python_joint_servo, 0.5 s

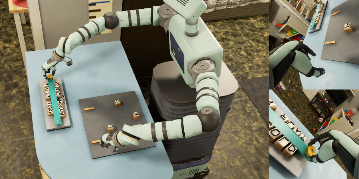R joints 87 36 -68 52 78 -63 55, 743 -152 58, 1 0 -100, 100 5 1, 9, tips 1 24 104, 25 53 106, 5 38 58. L joints 90 92 -90 92 138 -47 -26, 556 379 105, 0 0 -100, -74 67 0, 27, tips 12 -12 104, 13 -67 105, 5 -36 62. Torso joints 180. Base. Camera 764 1157 1308, -25 -65 -72, -96 28 8
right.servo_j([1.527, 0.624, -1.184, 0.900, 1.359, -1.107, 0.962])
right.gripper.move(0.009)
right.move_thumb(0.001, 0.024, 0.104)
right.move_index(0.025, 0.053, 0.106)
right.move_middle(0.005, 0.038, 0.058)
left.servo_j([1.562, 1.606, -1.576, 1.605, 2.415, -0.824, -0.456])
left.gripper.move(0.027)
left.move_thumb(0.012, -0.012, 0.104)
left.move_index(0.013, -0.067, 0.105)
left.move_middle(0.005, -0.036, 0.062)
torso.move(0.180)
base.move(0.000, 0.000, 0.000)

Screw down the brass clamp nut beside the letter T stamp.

right.servo_j([1.527, 0.623, -1.184, 0.899, 1.359, -1.108, 0.963])
right.gripper.move(0.020)
right.move_thumb(0.009, 0.016, 0.104)
right.move_index(0.018, 0.061, 0.105)
right.move_middle(0.005, 0.038, 0.057)
left.move_index(0.013, -0.068, 0.105)
left.move_middle(0.005, -0.037, 0.062)
